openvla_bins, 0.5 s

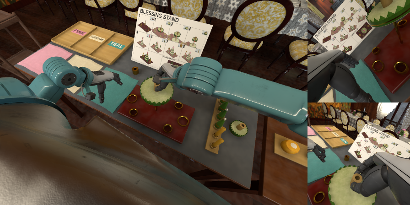R 14 -62 486, -42 44 79, 5 -86 51, 18, tips 15 35 123, 21 68 125, 4 68 125. L -188 -49 571, 0 53 85, -54 72 -44, 96, tips 15 12 123, 21 -106 124, 4 -106 125. Base. Head 32 58. Camera 604, 0 -52 -85

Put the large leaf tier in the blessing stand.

128 134 136 128 128 128 7 128 128 128 128 128 128 128 128 128 128 128 128 128 128 128 255 128 128 128 128 128 128 128 128 128 128 128 128 128 128
